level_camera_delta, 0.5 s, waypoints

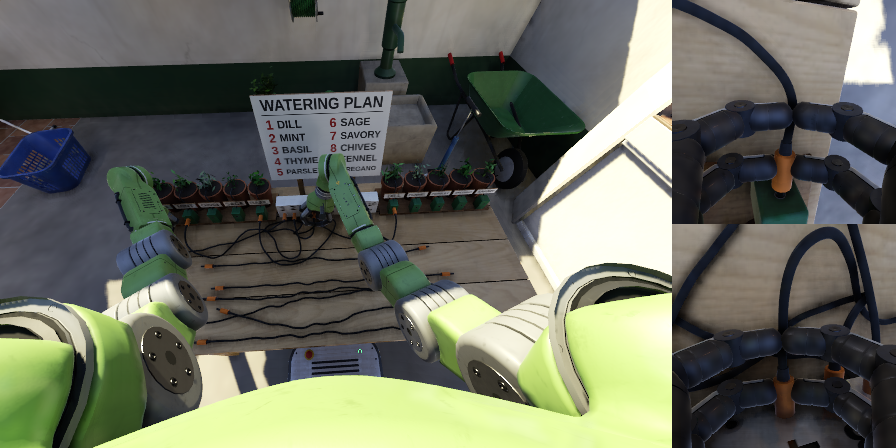R -83 701 442, -30 95 -13, -95 -31 -5, 0, tips 18 -8 131, 18 6 131, -18 11 129, -18 -12 130. L -628 702 400, -27 96 -9, -95 -28 -13, 0, tips 19 12 131, 18 -3 132, -18 -11 130, -18 12 130. Base. Camera 743, 0 85 53, 100 0 0

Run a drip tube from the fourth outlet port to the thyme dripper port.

R500500498500500500500t500520483i500472475m500472479r500529478 L500500507500500500500t499480485i500529472m500529478r500470477 B500500500
